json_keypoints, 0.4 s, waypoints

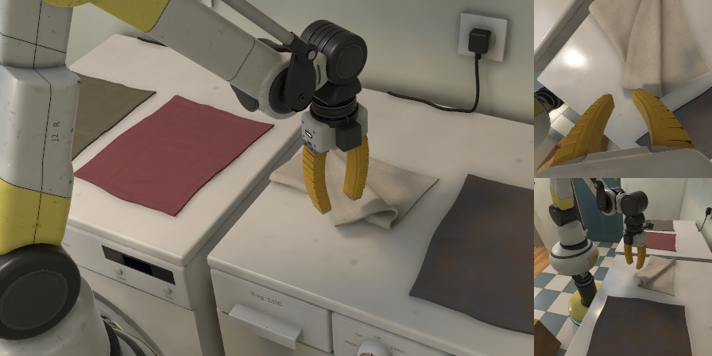R 473 -193 62, 0 0 -100, 86 -52 0, 36. Camera -336 -608 830, 65 44 -62, 50 -86 -8
{"arm": {"points": [473.1, -192.4, 181.8, 449.0, -177.9, 61.8, 497.3, -207.1, 61.9]}}

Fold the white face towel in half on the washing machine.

{"arm": {"points": [474.5, -189.0, 131.5, 450.5, -174.7, 11.5, 498.4, -203.6, 11.5]}}
